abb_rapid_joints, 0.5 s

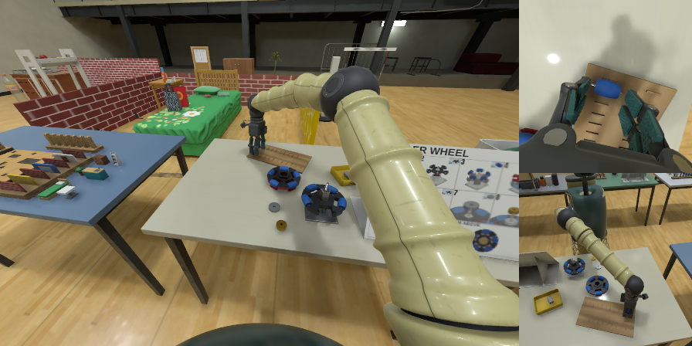R joints 119 0 33 55 -30 -71 148, 959 4 44, 0 0 -100, 87 -50 0, 60. Torso joints 430. Base. Camera 137 -1 493, 80 -1 -60, -1 -100 0
MoveAbsJ [118.7,-0.4,32.9,54.6,-30.3,-71.3,148.2], vmax, fine, tool0;
g_MoveTo 60.1;
Set_torso [429.8];
Set_base [0.0,0.0,0.0];

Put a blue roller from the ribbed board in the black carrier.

MoveAbsJ [118.8,-0.4,32.8,54.8,-30.1,-71.1,148.7], vmax, fine, tool0;
g_MoveTo 26.0;
Set_base [0.1,0.1,0.0];
